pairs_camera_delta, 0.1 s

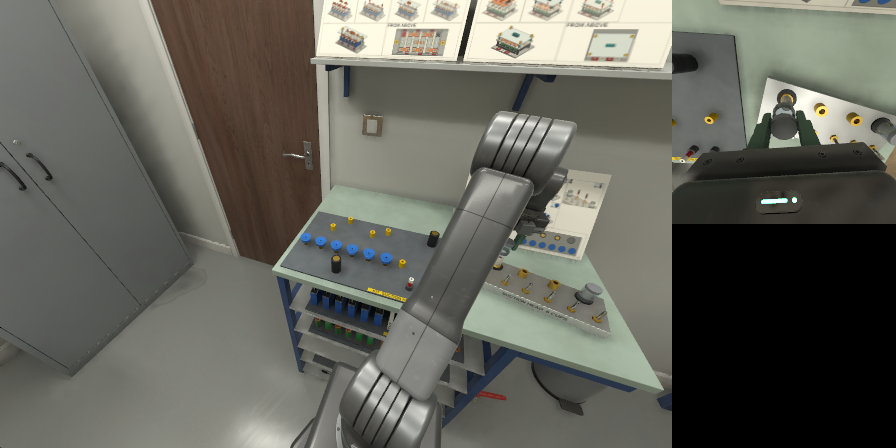R 524 64 762, 0 78 63, 98 13 -16, 34. Base. Camera 1533, 0 -78 -63

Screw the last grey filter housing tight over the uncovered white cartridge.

position x=+6 y=+8 z=+3 rotation rx=+0.0 ry=+0.1 rz=-0.5 grip=-9
